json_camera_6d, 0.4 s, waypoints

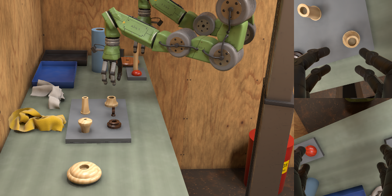R -19 -244 1960, -4 92 38, -24 36 -90, 126, tips 18 -74 147, 18 74 147, -18 74 147, -18 -74 147. L -146 -78 1720, -4 93 37, 24 -35 90, 50, tips 18 35 146, 18 -31 146, -18 -31 146, -18 31 146. Base. Camera 735, 4 -92 -38
{"right": {"position": [-0.019, -0.244, 1.960], "rotation": [0.969, 0.131, -0.208, -0.242, 0.358, -0.902], "gripper": 0.126, "thumb": [0.018, -0.074, 0.147], "index": [0.018, 0.074, 0.147], "middle": [-0.018, 0.074, 0.147], "ring": [-0.018, -0.074, 0.147]}, "left": {"position": [-0.146, -0.078, 1.720], "rotation": [-0.970, -0.124, 0.210, 0.241, -0.354, 0.904], "gripper": 0.050, "thumb": [0.018, 0.035, 0.146], "index": [0.018, -0.031, 0.146], "middle": [-0.018, -0.031, 0.146], "ring": [-0.018, 0.031, 0.146]}, "base": [0.000, 0.000, 0.000]}

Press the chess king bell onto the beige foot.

{"right": {"position": [-0.019, -0.244, 1.960], "rotation": [0.969, 0.132, -0.208, -0.242, 0.358, -0.902], "gripper": 0.126, "thumb": [0.018, -0.074, 0.147], "index": [0.018, 0.074, 0.147], "middle": [-0.018, 0.074, 0.147], "ring": [-0.018, -0.074, 0.147]}, "left": {"position": [-0.149, -0.054, 1.758], "rotation": [-0.969, -0.131, 0.208, 0.242, -0.358, 0.902], "gripper": 0.056, "thumb": [0.018, 0.036, 0.147], "index": [0.018, -0.036, 0.147], "middle": [-0.018, -0.036, 0.147], "ring": [-0.018, 0.036, 0.147]}, "base": [0.000, 0.000, 0.000]}
